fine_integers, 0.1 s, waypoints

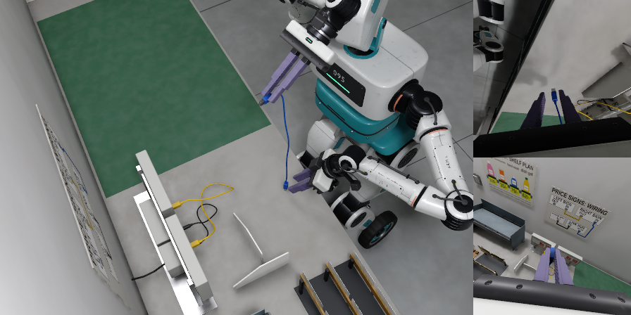R 468 77 569, 82 0 -58, 10 -98 15, 12. L 397 99 87, 36 -48 -80, 86 50 8, 36. Base. Camera 933 684 1522, -27 -46 -85, -79 60 -8
46752,7729,56898,27039,2488,14035,1170,39654,9926,8654,12929,21755,-3252,3572,0,0,0

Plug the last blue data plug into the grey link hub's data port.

46735,7739,56809,27040,2486,14032,0,39865,9750,8490,12929,21754,-3255,3572,-12,4,-1
